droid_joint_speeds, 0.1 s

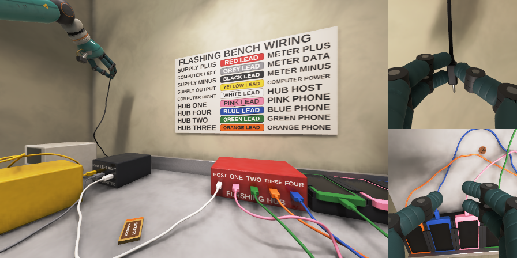R joints 119 74 -68 111 110 -100 -36, 447 -193 215, 0 0 -100, -21 98 0, 21, tips 0 -19 146, 12 19 147, -12 19 147. L joints 112 128 -62 80 -89 65 101, 430 732 445, 76 41 -50, -48 88 0, 3, tips 0 10 144, 12 -9 146, -12 -11 147. Torso joints 407. Base. Head 36 0. Camera 172 53 189, 81 59 0, 59 -81 0

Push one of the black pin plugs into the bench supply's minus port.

[-0.01, -0.01, -0.01, 0.00, -0.01, 0.01, 0.00, 0.83, 0.000, 0.000, 0.000, 0.000, 0.000, 0.000, 0.000, 0.000, 0.000, 0.00, -0.07, 0.34, 0.09, -0.55, -0.16, 0.42, 1.00, 0.000, 0.000, 0.000, 0.000, 0.000, 0.000, 0.000, 0.000, 0.000, 0.004, 0.000, 0.000, 0.00, 0.00, 0.00]
